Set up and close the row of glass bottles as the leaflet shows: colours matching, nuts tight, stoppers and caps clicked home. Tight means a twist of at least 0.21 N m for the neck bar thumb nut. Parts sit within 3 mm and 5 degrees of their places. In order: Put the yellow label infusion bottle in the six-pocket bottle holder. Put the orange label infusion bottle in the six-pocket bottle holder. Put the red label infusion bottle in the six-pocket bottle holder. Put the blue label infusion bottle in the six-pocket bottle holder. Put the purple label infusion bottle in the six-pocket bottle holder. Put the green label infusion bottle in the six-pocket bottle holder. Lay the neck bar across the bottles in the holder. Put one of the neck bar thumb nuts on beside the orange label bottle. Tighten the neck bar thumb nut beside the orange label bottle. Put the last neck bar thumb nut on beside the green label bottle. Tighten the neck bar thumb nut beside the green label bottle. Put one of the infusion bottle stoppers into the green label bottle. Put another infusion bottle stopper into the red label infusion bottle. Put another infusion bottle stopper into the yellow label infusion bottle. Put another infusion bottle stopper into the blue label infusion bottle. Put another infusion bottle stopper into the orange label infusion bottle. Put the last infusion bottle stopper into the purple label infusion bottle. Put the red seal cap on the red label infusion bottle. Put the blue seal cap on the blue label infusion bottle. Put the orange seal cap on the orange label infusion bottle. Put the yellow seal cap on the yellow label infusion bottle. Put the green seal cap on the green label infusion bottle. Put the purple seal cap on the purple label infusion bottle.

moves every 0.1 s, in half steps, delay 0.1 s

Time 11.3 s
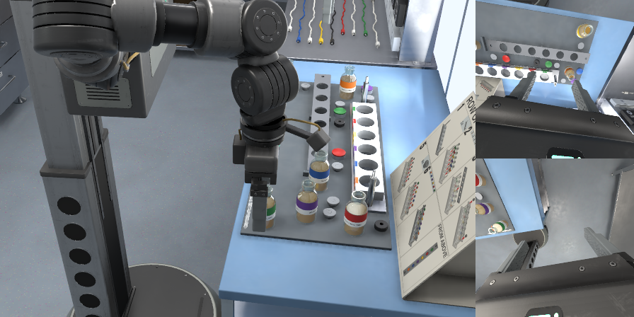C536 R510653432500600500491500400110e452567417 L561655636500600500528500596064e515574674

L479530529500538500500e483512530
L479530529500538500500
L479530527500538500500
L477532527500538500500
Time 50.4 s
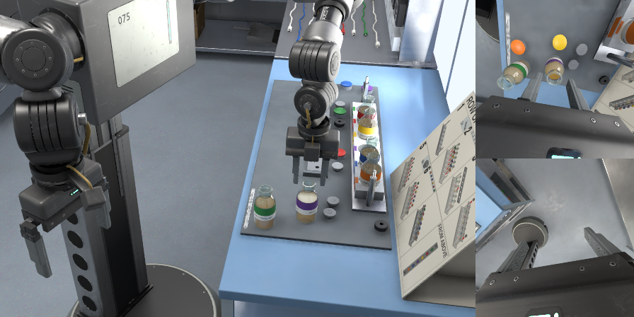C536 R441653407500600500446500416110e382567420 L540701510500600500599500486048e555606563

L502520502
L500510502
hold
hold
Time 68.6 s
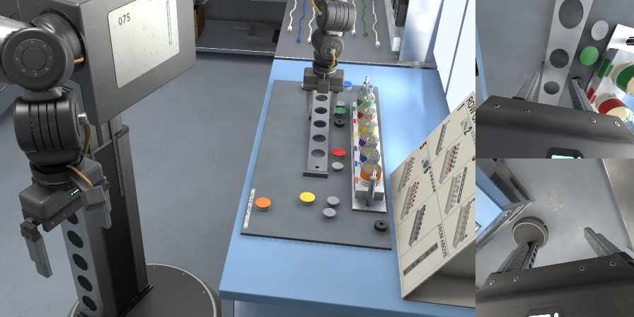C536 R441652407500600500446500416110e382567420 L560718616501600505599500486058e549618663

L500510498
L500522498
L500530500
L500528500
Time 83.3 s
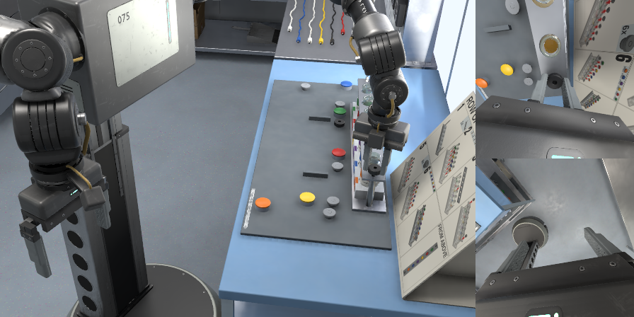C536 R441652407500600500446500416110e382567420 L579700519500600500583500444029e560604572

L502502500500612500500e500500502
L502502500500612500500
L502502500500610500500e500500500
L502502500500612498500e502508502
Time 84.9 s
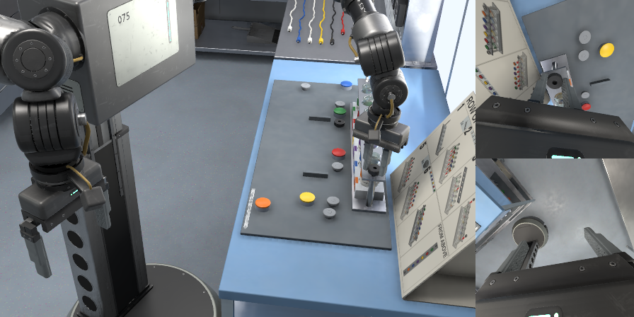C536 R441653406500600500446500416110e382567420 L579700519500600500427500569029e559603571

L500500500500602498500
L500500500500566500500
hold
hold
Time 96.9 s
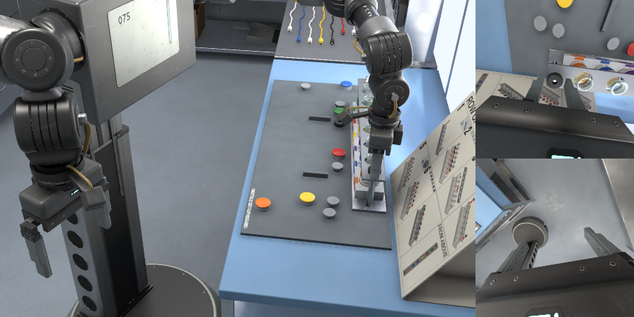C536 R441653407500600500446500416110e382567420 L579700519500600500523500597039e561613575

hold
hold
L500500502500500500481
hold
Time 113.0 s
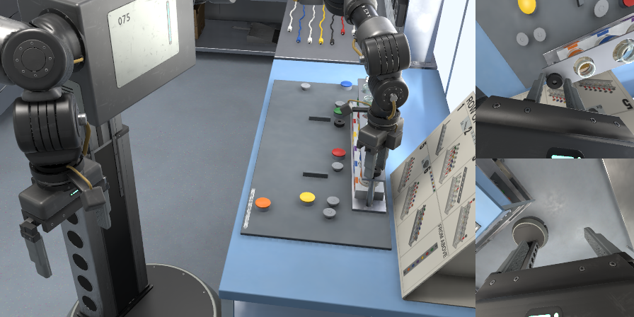C536 R441653406500600500446500416110e382567420 L579701519500600500570500571030e561612574

hold
hold
L500500500500524500500
L500500500500566500500
L500500500500594500500
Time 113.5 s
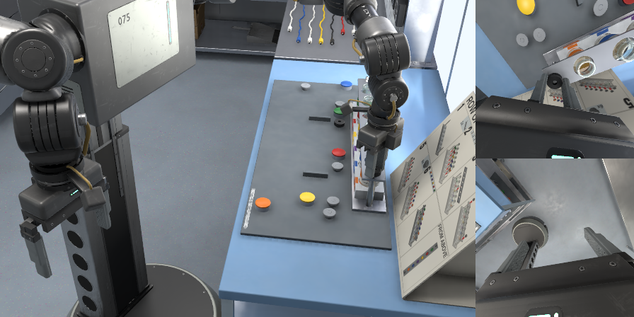C536 R441653406500600500446500416110e382567420 L579701519500600500572500570029e561611574

L500500500500604500500e495474492
L500500500500608500500
L500500500500608500500
L500500500500606500500
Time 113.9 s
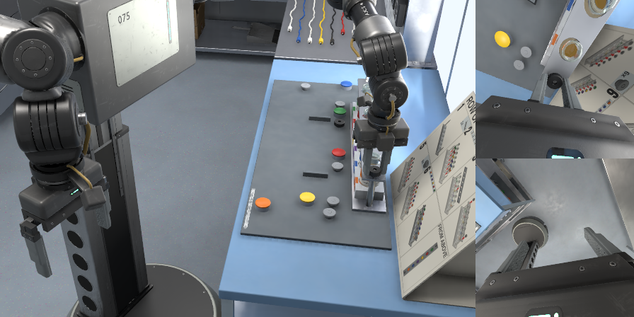C536 R441652407500600500446500416110e382567420 L579701519500600500600500499029e560607573

L500500500500604500500
L500500500500606498500e498492496
L500500500500606498500
L500500500500606498500e500500500
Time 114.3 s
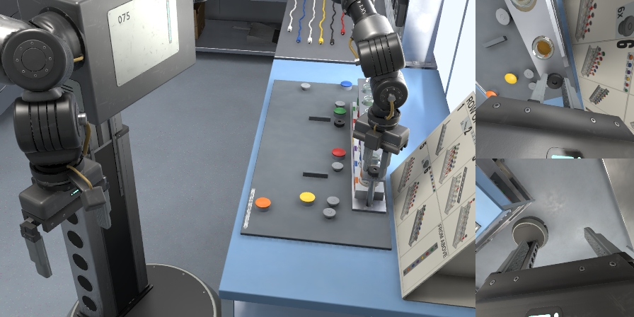C536 R441653407500600500446500416110e382567420 L579701519500600500570500429029e559604572

L500500500500606498500
L500500500500606500500e500502500
L500500500500606500500e502506504
L500500500500606500500
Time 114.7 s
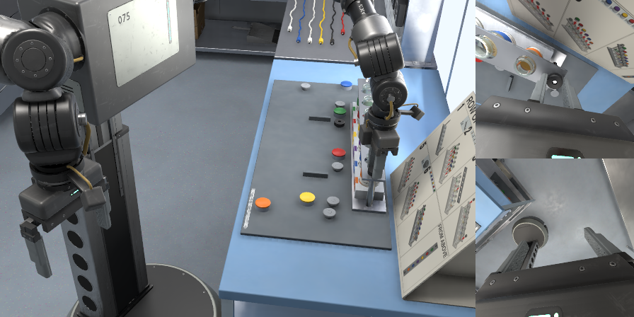C536 R441653407500600500446500416110e382567420 L579701519500600500510500400029e559603571

L500500500500606500500e500500500
L500500500500606500500e503504506
L500500500500606500500e500500500
L500500500500608500500e500500500
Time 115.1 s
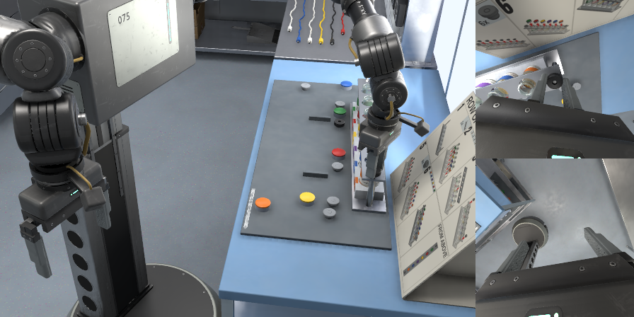C536 R441653406500600500446500416110e382567420 L579701519500600500430500429029e559604571

L500500500500608500500e500500500
L500500500500608500500e500498502
L500500500500608500500e500500500
L500500502500610500500e500500500
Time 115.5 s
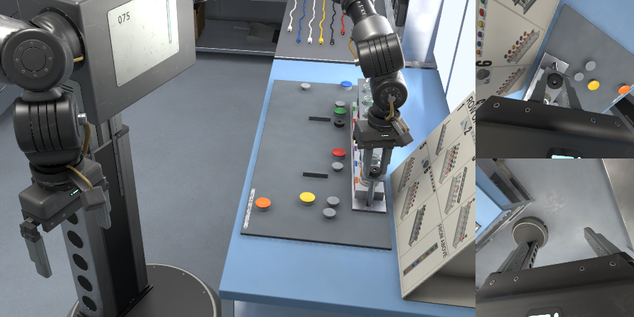C536 R441653406500600500446500416110e382567420 L579701519500600500400500498029e559603571

L500500502500608500500e500498502
L500500502500584500500
L500500500500542500500
hold
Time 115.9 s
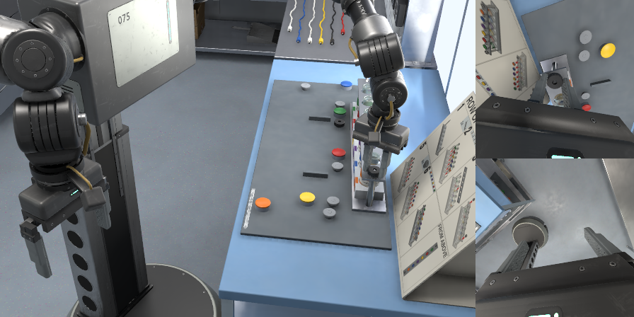C536 R441653407500600500446500416110e382567420 L579701520500600500423500564029e559603571

hold
L500500500500504500514
hold
hold
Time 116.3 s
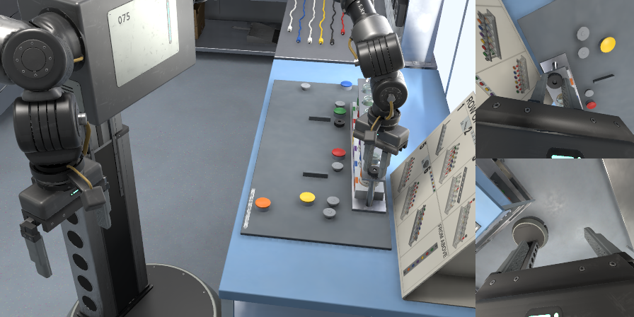C536 R441653407500600500446500416110e382567420 L579701519500600500427500568028e559603571

hold
L500498500
L500486500
L500476502500498500500
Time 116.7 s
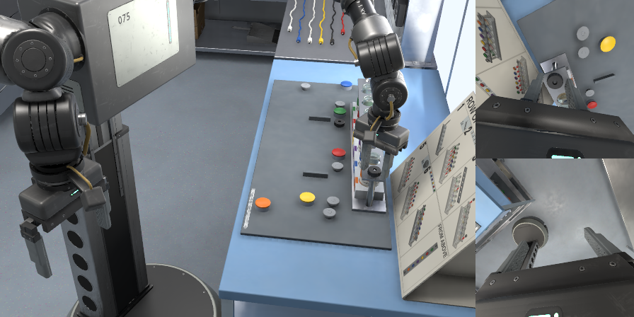C536 R441653406500600500446500416110e382567420 L579701519500600500428500569042e559602571

L499472506500492500500
L499476512500484500500
L502482520500474500500
L503488526500468500500
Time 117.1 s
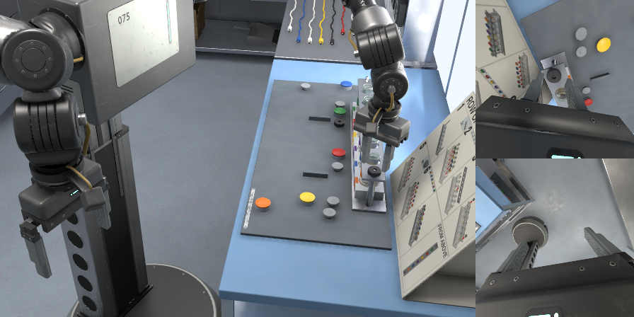C536 R441653406500600500446500416110e382567420 L578697520500600500425500566042e559599573

L501494530500464500500
L502496532500462500500
L502498532500460500500
L499500530500460500500
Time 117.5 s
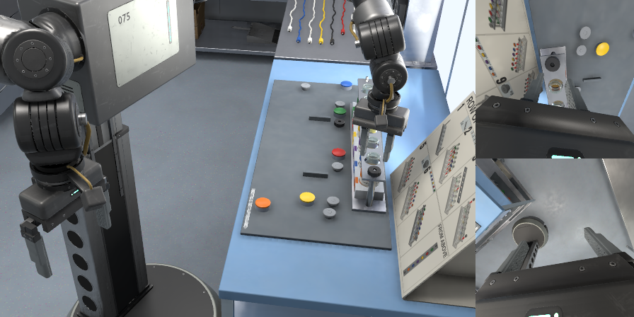C536 R441653407500600500446500416110e382567420 L579694526500600500410500543042e561599580

L501500530500460500500
L502500532500462500500
L502500532500462500500
L502502532500460500500
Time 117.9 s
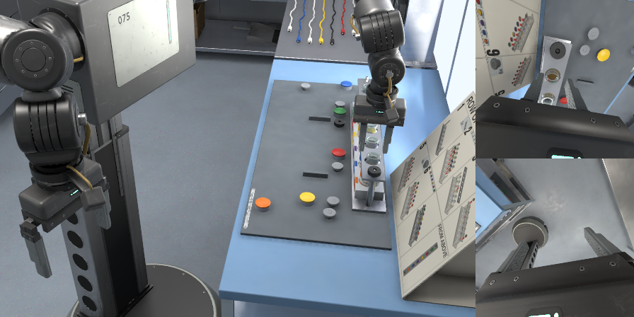C536 R441653406500600500446500416110e382567420 L579694533500600500401500515042e563600587

L501502530500460502500
L501502530500462500500
L501502528500466500500
L501502524500470500500
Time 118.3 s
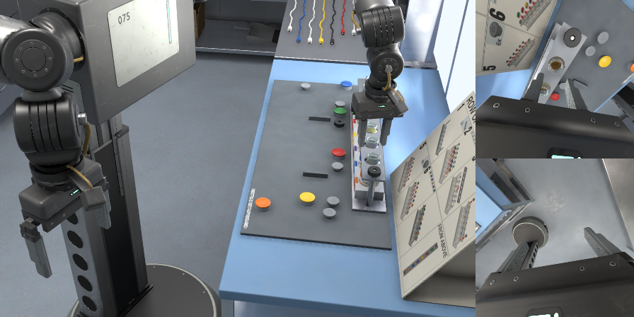C536 R441653407500600500446500416110e382567420 L580694540500600500401500486042e565601594

L500502518500476500500
L499502512500486500500
L501500506
L500498500500498500500
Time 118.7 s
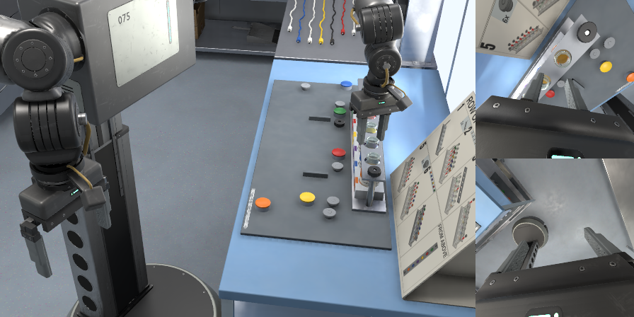C536 R441653407500600500446500416110e382567420 L580695544500600500405500469042e566603598

hold
L500500500
B500500501
B500500510
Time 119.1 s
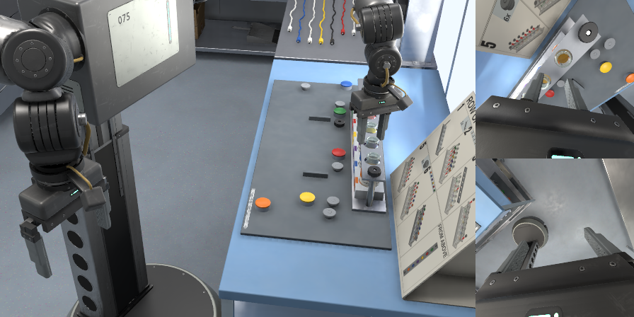C536 R441653406500600500446500416110e382567420 L580695544500600500405500468042e566602598

B500500526
R502500502 L500500504 B500500544
R506498503 L503502506 B500500556
B500500562
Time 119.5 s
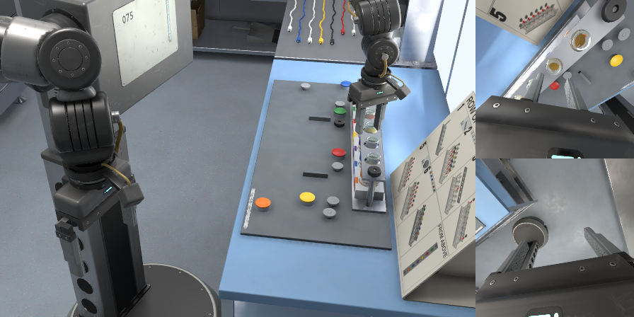C536 R455653408500600500454500411110e392567418 L581695558501600500409501459042e563603609

B500500560
B500500552
B500500538
B500500520
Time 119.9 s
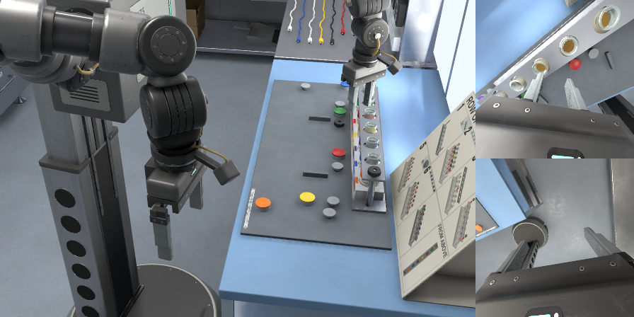C536 R479652416500600500469500405110e419567415 L580695583500600500416500446042e552603633

R496502496
L500498496
L500498496
hold
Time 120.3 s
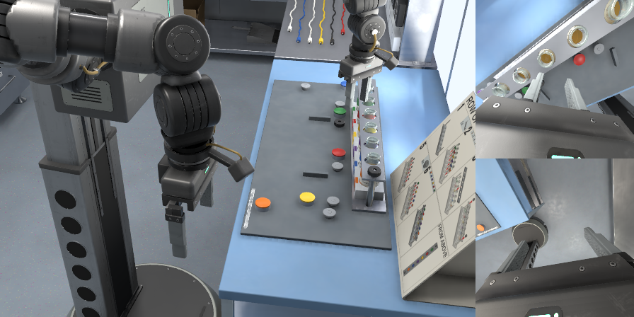C536 R484653418500600500472500404110e424567414 L579695589500600500418500443042e550603637

R500498502
hold
hold
hold
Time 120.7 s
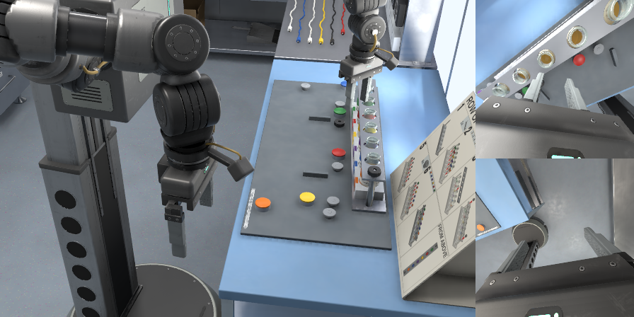C536 R484653418500600500472500404110e423567414 L579695588500600500418500443042e550603637

L498498502500496500500
L499496506500492500500
L498496514500484500500
L496498519500476500500
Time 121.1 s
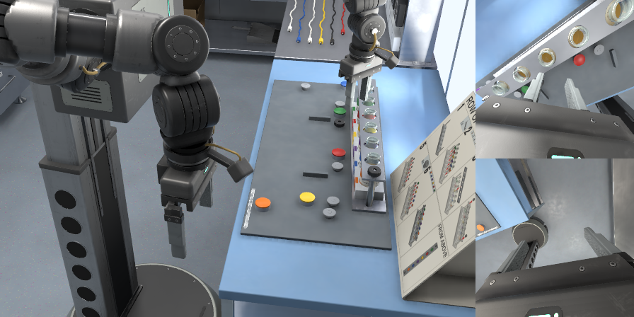C536 R483653417500600500472500404110e423567414 L579694589500600500420500441042e550602638

L495500523500468500500
L493500527500464500500
L493502527500464500500
L493504527500464500500
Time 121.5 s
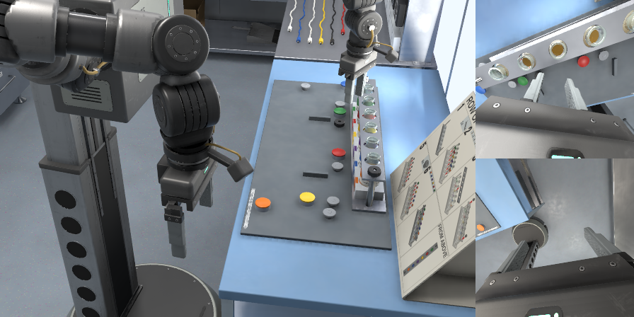C536 R483653418500600500472500404110e423567414 L578694593501600500434500425042e549603642

L493504527500464500500e493496523
L493506527500462500500e492486519
L493506527500464500500
L493508527500464500500
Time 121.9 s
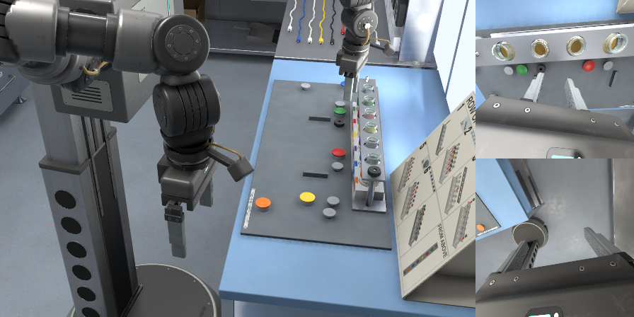C536 R484652418500600500472500404110e423567415 L576695600501600500460500408042e547603647

L493510527500464500500
L495512527500464500500
L495514527500464500500
L493516527500464500500
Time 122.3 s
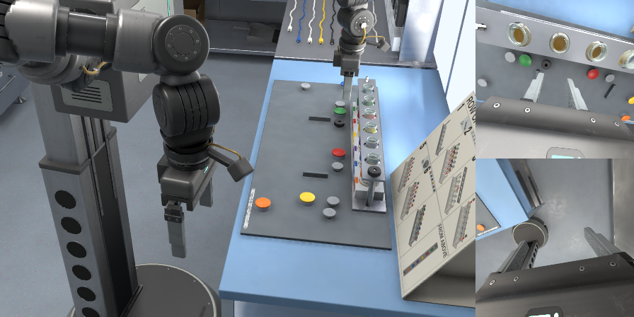C536 R483653418500600500472500404110e423567414 L575698605501600500486500401042e546605653

L493524527500464500500
L495536523498468500500
L498558514500480500500
L499576506
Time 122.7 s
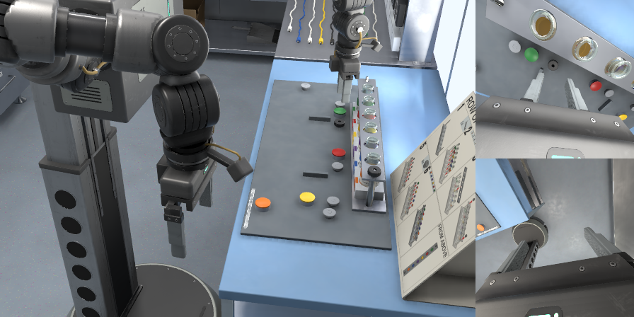C536 R483653418500600500472500404110e423567414 L574704610501600500511500401042e544609658

L498570502500498500500
L500550500
L500530500
L498518500
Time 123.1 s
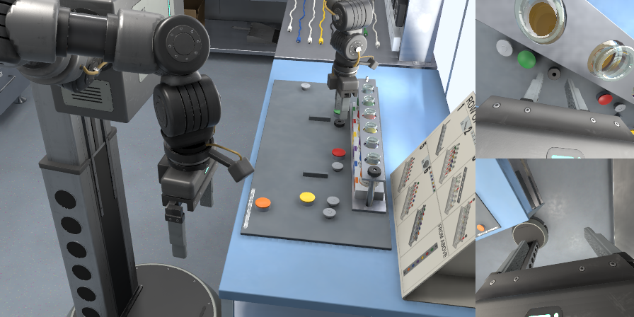C536 R484653418500600500472500404110e423567414 L574717611500600500512500401042e545618656

L500510500
hold
hold
L500500500
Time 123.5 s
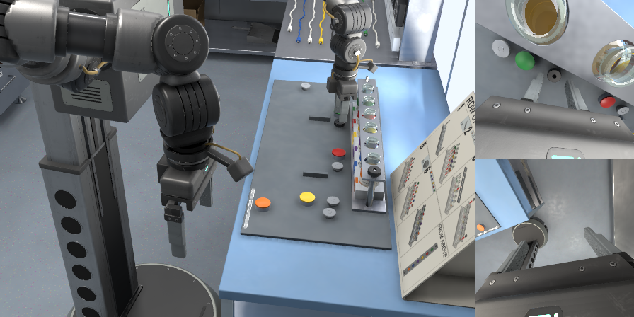C536 R483653418500600500472500404110e423567414 L574719611500600500512500401042e546620656

hold
hold
L498512500
L498524502
L500530502
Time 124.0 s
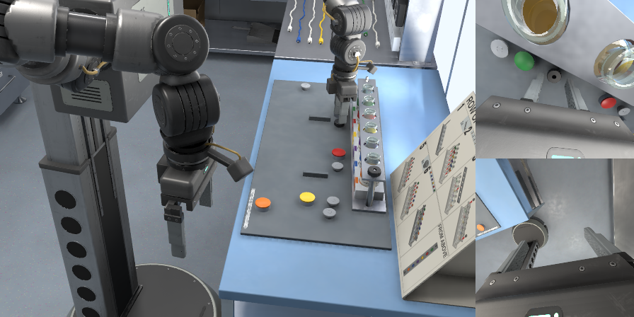C536 R483653418500600500472500404110e423567414 L573721611500600500512500401042e546620656

L500526502
L500516500
hold
hold
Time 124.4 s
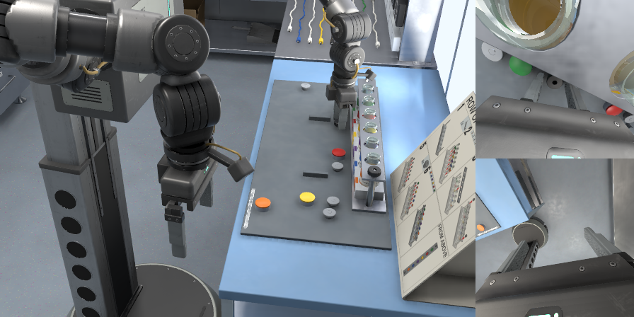C536 R484653418500600500472500404110e423567414 L574725611500600500512500401042e546624655

hold
L500500500500500500477
hold
hold
hold
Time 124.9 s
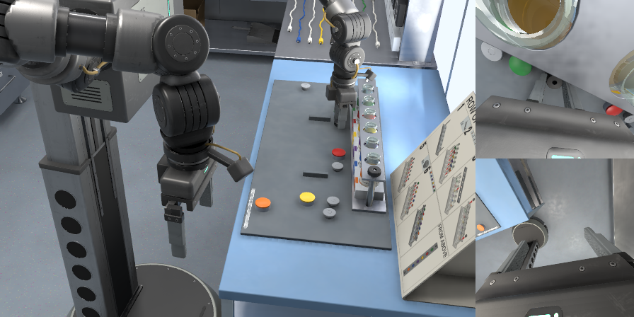C536 R483653418500600500472500404110e423567414 L574725611500600500512500401031e546624655

L500494500
L500484500
L500464500
L500440500
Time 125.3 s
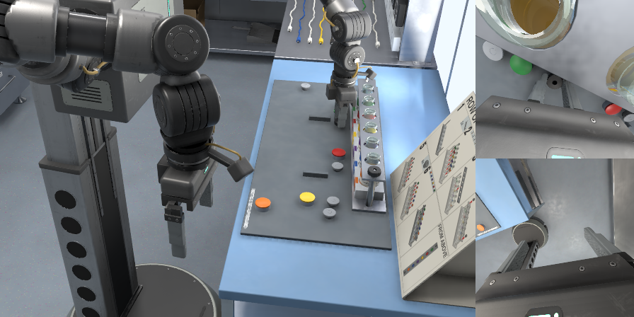C536 R484653418500600500472500404110e423567414 L574724611500600500512500401029e546623655

L500420500
L500404500
L507402511500496502500
L523408528500490502500e487432513
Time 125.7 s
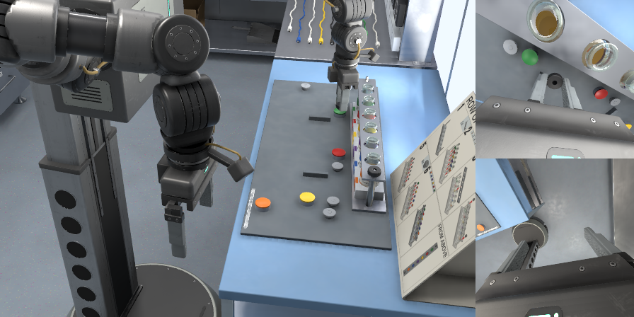C536 R484653418500600500472500404110e423567414 L574711611501600500512500401029e544614658

L539424546500482502500e487434510
L553440560500474500500
L560460568502472500500
L562472571502472500500
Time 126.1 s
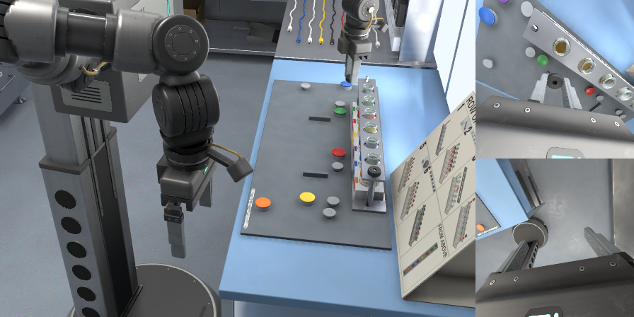C536 R483653418500600500472500404110e423567415 L581692620500600499524499403029e542602662

L555484560500476500500
L542492548500480500500
L528498531502486498500
L516502518502492498500
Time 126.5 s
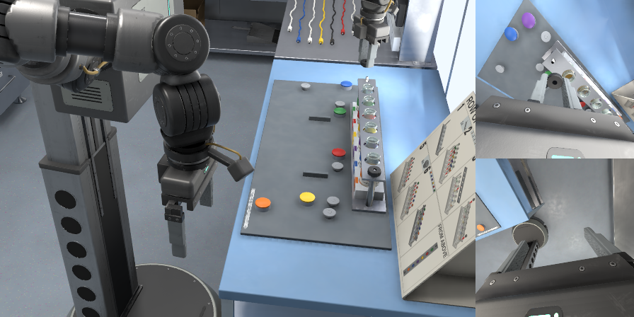C536 R484653418500600500472500404110e423567415 L592687632499600499540499408029e542601661

L507502509
L503502506500498500500
L502502502
hold
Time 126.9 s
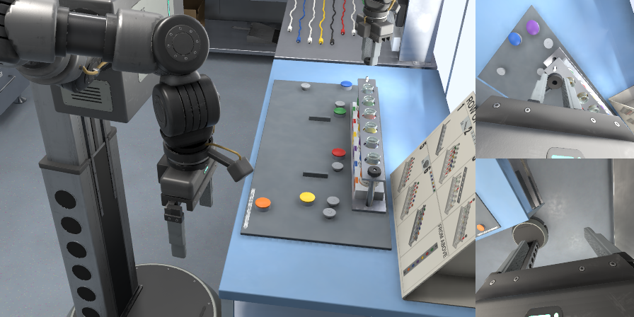C536 R483653418500600500472500404110e423567415 L595688635500600500545500411029e542602661

hold
hold
L498498500500464500500
L500498500500428500500e500494498
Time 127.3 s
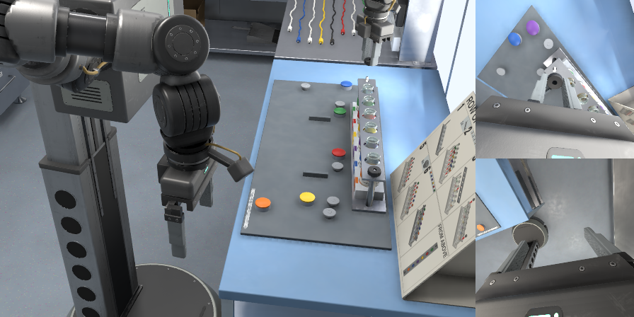C536 R483653418500600500472500404110e423567415 L595688635500600500548500412029e542602661

L500500500500414500500
L500500500500414500500e500500500
L498500500500412500500e500498500
L500500500500416500500
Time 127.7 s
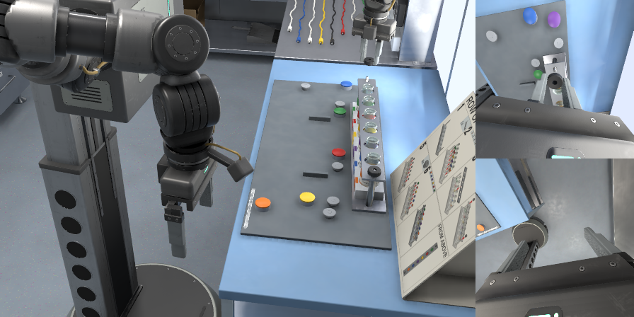C536 R484653418500600500472500404110e423567415 L595688636500600500590500457029e542602661

L500500500500440500500
L500500500500468500500
L500500500500486500500
hold
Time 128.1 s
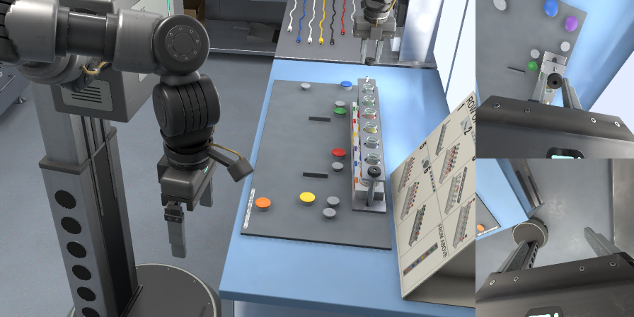C536 R483653418500600500472500404110e423567414 L595688635500600500600500493029e542603661

hold
hold
L498518502
L498534502
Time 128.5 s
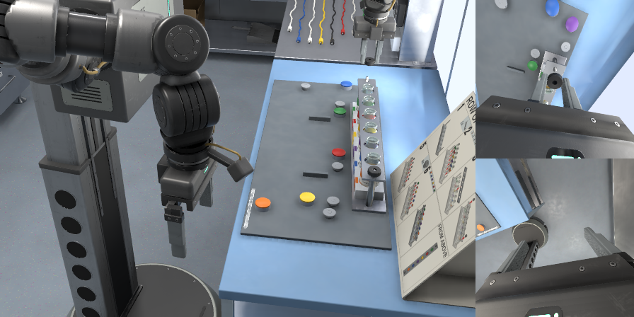C536 R483653418500600500472500404110e423567414 L595688635500600500600500494029e542603661

L500538502
L502532502
L500524500
L500516498
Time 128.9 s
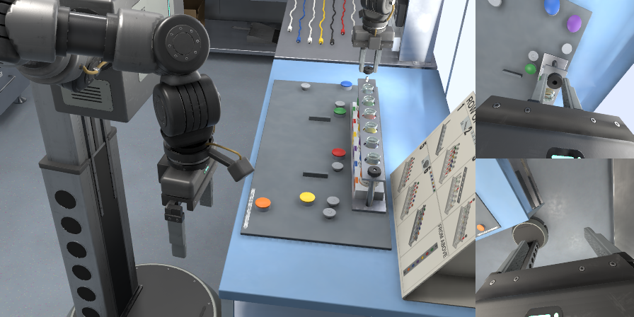C536 R484653418500600500472500404110e423567414 L595696636500600500600500494029e543607661

L500512500
L500512500
L498514500
L498514500
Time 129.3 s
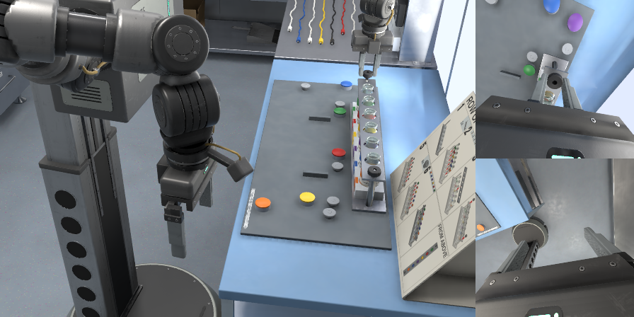C536 R483653418500600500472500404110e423567414 L595699636500600500600500494029e543609660

L500508500
hold
hold
L500502502500544500500e500488498
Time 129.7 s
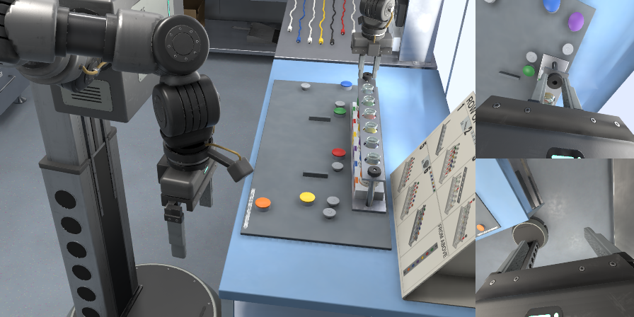C536 R483653418500600500472500404110e423567414 L595700636500600500600500494029e543610660

L500500502500588500500
L500500502500608500500
L500500502500608500500
L500500502500610500500
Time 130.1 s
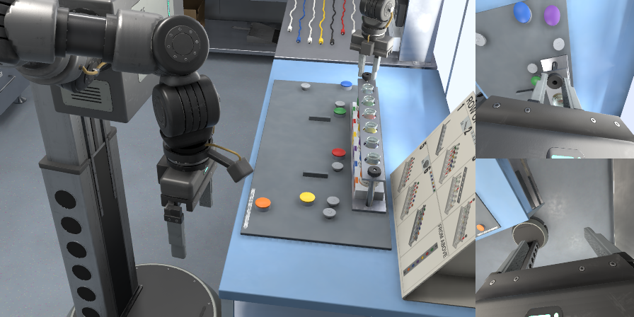C536 R483653418500600500472500404110e423567414 L595700636500600500579500438029e543607659

L500500502500610500500e500500500
L500500502500610500500
L500500502500606500500e500508502
L500500502500606500500
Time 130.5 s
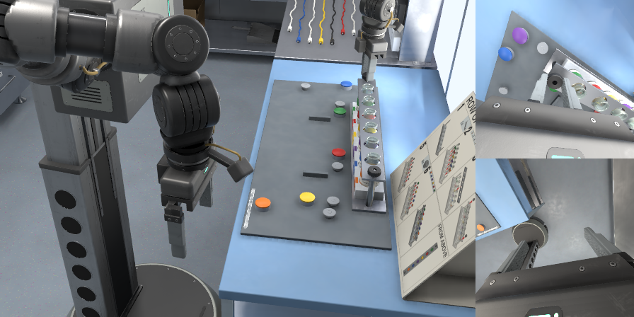C536 R483653418500600500472500404110e423567415 L595700636500600500510500401029e543606659

L500500502500608500500e500500500
L500500502500608500500
L500500502500608500500e500500500
L500500502500608498500e500506502
